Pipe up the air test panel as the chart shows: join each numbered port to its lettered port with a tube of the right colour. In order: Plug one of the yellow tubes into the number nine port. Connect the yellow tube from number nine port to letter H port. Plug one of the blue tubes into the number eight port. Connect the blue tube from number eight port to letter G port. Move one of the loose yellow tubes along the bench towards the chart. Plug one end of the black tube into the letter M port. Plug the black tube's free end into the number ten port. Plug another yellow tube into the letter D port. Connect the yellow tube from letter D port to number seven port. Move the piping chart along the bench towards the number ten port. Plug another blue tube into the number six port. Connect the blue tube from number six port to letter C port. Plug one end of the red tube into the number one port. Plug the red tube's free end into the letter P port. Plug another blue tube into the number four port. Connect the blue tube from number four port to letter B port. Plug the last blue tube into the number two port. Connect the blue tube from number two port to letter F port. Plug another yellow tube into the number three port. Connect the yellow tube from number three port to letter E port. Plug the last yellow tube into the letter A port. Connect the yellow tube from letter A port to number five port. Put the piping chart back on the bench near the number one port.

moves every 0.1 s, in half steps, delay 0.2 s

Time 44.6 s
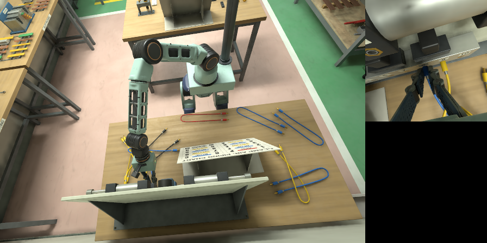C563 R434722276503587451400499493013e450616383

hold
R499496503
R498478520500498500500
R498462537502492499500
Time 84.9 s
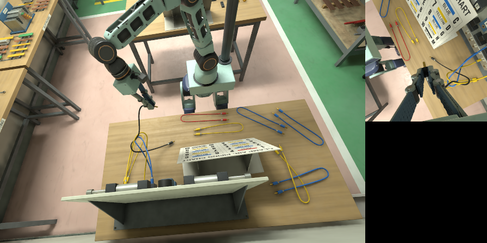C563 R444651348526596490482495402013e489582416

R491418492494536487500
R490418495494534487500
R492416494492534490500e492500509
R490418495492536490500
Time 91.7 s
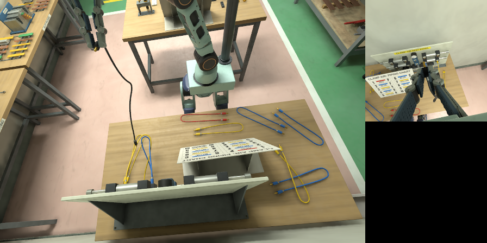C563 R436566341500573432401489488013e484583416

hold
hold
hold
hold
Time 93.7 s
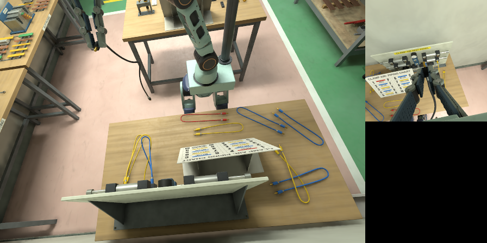C563 R436566341500573432401489488013e484583416

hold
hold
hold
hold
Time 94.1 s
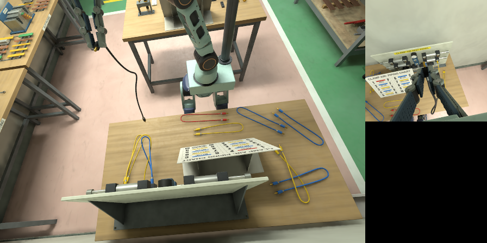C563 R436566341500573432401489488013e484583416

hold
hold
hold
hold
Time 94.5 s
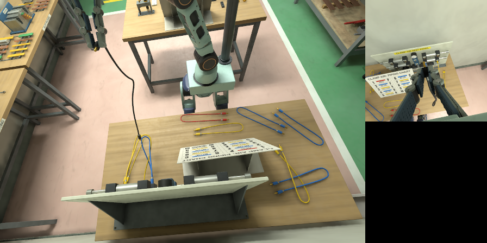C563 R436566341500573432401489488013e484583416

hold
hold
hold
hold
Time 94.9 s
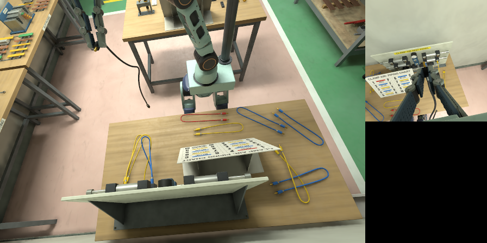C563 R436566341500573432401489488013e484583416

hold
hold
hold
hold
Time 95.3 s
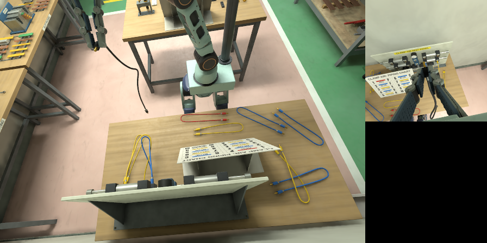C563 R436566341500573432401489488013e484583416

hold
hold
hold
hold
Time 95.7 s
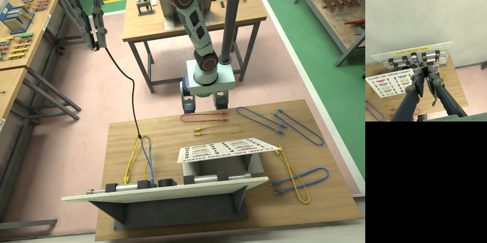C563 R436566341500573432401489488013e484583416

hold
R473504495498502501500
R445510487494504502500
R420520481490504501500
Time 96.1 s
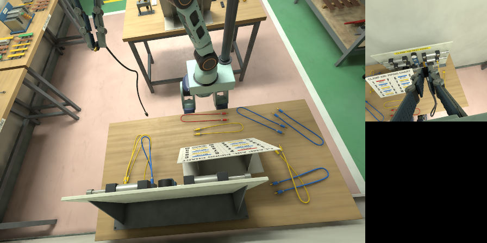C563 R436566341500573432401489488013e484583416

R407524477488504502500
R402532474488506502500
R399540471490506501500
R406552473
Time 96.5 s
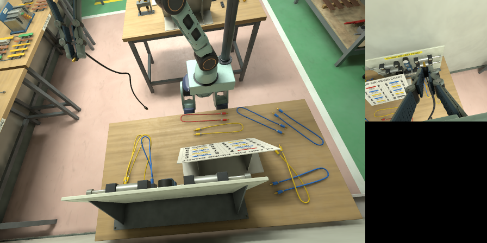C563 R418571337497569427401487492013e476586414

R419564473498504501500
R438580475506504498500
R459592480511502496500
R475604481515500495500
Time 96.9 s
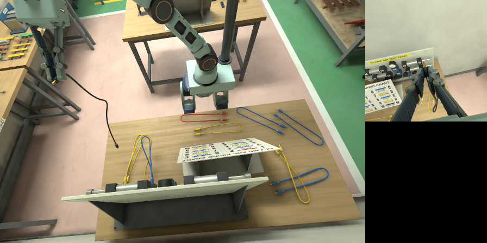C563 R399584331496566425401488495013e465591412

R487610486519500494500e504498501
R494608487520500495500
R496608489518498496500
R498610488518498496500
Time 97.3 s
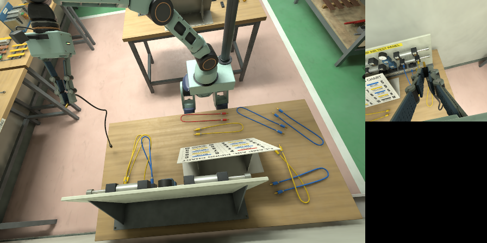C563 R394606327499575434400493494013e464592411

R499610490517500494500
R499604490516500497500
R499598492514498497500
R500586494512498498500
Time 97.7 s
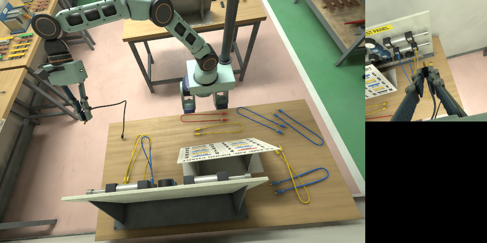C563 R393630324502582443400498492013e464593409

R498568494509500497500
R501540497
hold
R501498502
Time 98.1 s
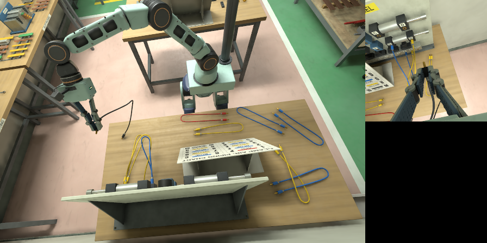C563 R393648322505587450400501491013e462594406

hold
hold
hold
hold
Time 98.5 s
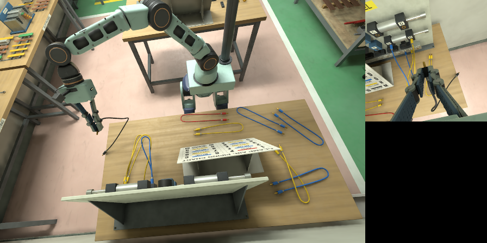C563 R393648322505587450400500491013e462594406

hold
hold
hold
hold
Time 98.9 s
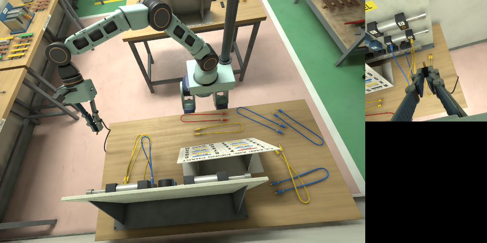C563 R393648322505587450400500491013e462594406

hold
hold
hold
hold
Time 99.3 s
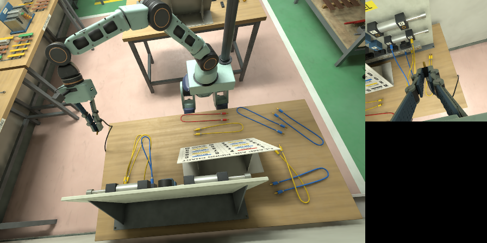C563 R393648322505587450400500491013e462594406

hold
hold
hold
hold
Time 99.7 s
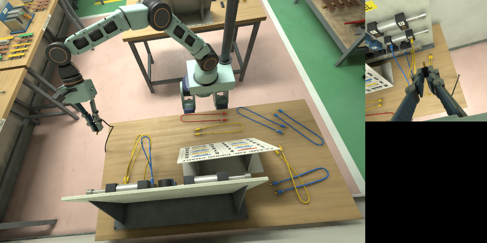C563 R393648322505587450400500491013e462594406

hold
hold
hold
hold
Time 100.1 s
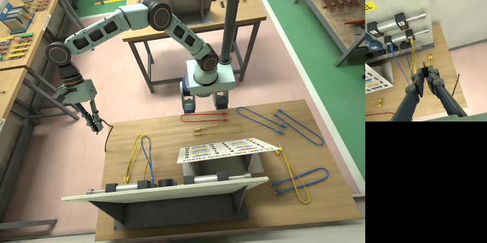C563 R393648322505587450400500491013e462594406

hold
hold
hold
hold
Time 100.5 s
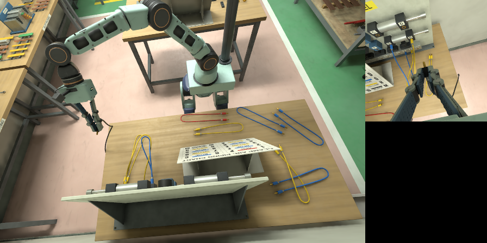C563 R393648322505587450400500491013e462594406

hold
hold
R509478501501498502500
R518454504
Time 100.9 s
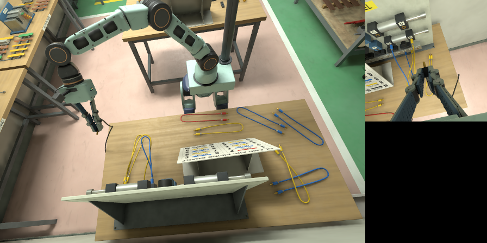C563 R393648322505587450400500491013e462594406

R529434509501496502500
R536424511500496500500
R547414514501496497500
R559412518503496497500
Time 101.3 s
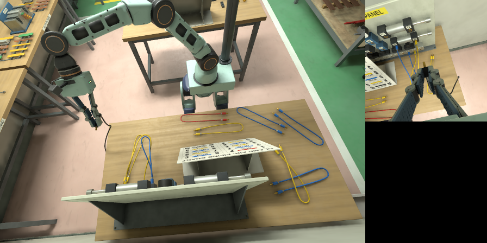C563 R397637324505587450401499489013e465593407

R571416522504496494500
R581430525508498491500
R590444528511500488500
R600460531514502487500
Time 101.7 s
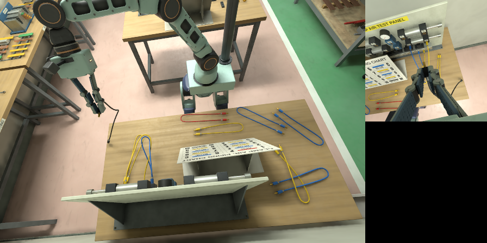C563 R411619328508588452401502487013e471589409

R604478532518504483500
R606492531521504480500
R608504524521500482500
R610514517523496486500
